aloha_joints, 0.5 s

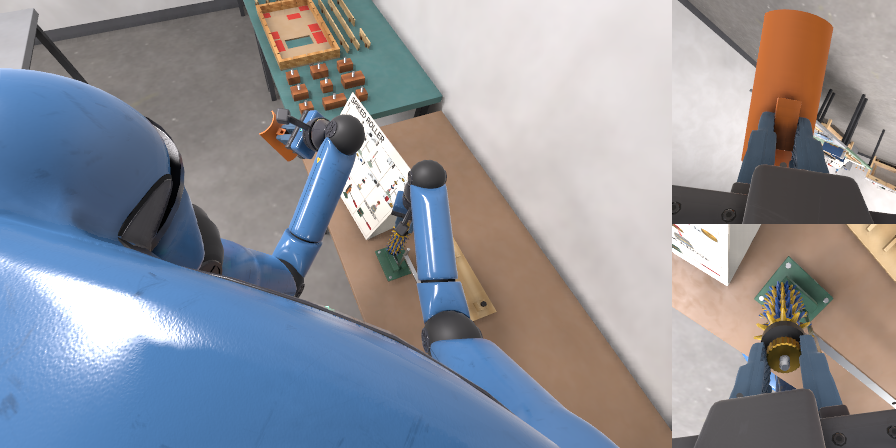R joints -33 25 80 0 -105 21, 501 57 1012, 0 0 -100, 21 -98 0, 28. L joints 2 8 121 -57 -103 -106, 470 408 1200, 14 82 -56, -95 -5 -32, 17. Torso joints 842. Base. Camera 84 33 1747, 39 23 -89, 51 -86 0
[0.027, 0.148, 2.108, -0.992, -1.802, -1.857, 0.19, -0.576, 0.430, 1.394, -0.002, -1.825, 0.369, 0.30, 0.842, 0.000, 0.000, 0.000]

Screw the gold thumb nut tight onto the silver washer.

[0.027, 0.148, 2.108, -0.993, -1.802, -1.857, 0.10, -0.576, 0.432, 1.390, 0.000, -1.825, 1.154, 0.26, 0.842, 0.000, 0.000, 0.000]
